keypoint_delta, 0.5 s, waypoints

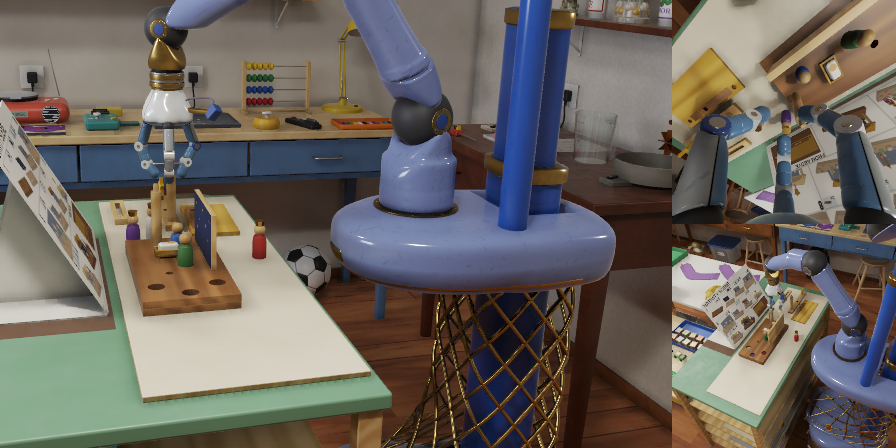R -285 361 1469, 0 100 0, -74 0 -68, 37, tips 0 -27 147, 23 13 147, -23 13 147. Base. Camera 521, 1 29 96, 100 -4 0

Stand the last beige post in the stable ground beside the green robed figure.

R426491518504500503497500497t500500500i500500500m500501500
